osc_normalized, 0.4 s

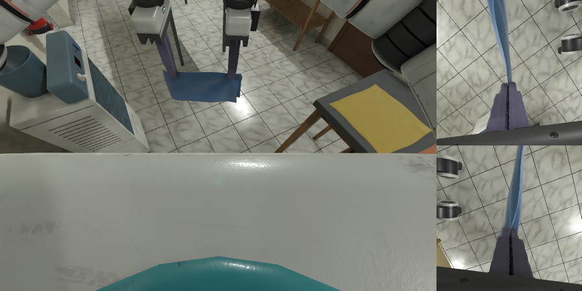R 510 -41 945, -1 0 -100, 100 -4 -1, 2. L 517 140 945, 0 1 -100, -100 3 0, 2. Base. Head 0 66. Camera 130 0 1259, 41 0 -91, 0 -100 0

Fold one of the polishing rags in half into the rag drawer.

[-0.004, -0.001, -0.001, -0.009, -0.001, 0.001, 0.98, -0.003, -0.001, 0.003, 0.000, 0.002, -0.012, 1.00, 0.070, -0.010, -0.397, 0.000, 0.000]
